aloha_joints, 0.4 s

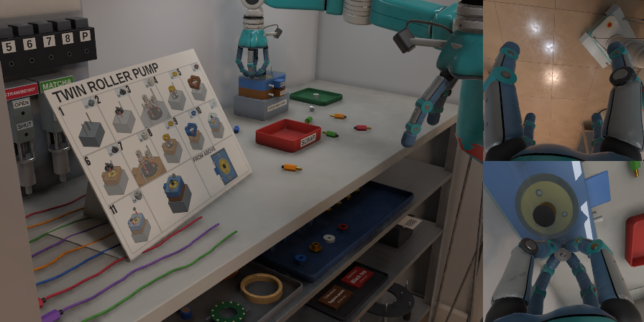R joints 78 80 -77 44 101 -91 -87, 477 -664 132, 0 0 -100, 38 93 0, 14, tips 0 -14 122, 13 0 121, 0 13 122, -14 0 122. L joints 88 69 -50 105 -72 112 -30, 418 279 266, 0 0 -100, 0 -100 0, 126, tips 0 73 123, 73 0 123, 0 -73 123, -73 0 123. Torso joints 408. Base. Camera 808 845 484, -18 -91 -37, -98 19 1
[1.531, 1.205, -0.866, 1.826, -1.253, 1.953, -0.520, 1.00, 0.000, 0.073, 0.123, 0.073, 0.000, 0.123, 0.000, -0.073, 0.123, -0.073, 0.000, 0.123, 1.354, 1.401, -1.336, 0.768, 1.767, -1.594, -1.524, 0.11, 0.000, -0.014, 0.122, 0.013, 0.000, 0.121, 0.000, 0.013, 0.122, -0.014, 0.000, 0.122, 0.408, 0.000, 0.000, 0.000]

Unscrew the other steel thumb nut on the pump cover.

[1.530, 1.205, -0.866, 1.826, -1.253, 1.952, -0.520, 1.00, 0.000, 0.073, 0.123, 0.073, 0.000, 0.123, 0.000, -0.073, 0.123, -0.073, 0.000, 0.123, 1.343, 1.391, -1.307, 0.752, 1.742, -1.608, -2.390, 0.00, 0.000, -0.002, 0.116, -0.003, 0.000, 0.112, -0.001, -0.005, 0.112, 0.004, 0.000, 0.112, 0.408, 0.000, 0.000, 0.000]
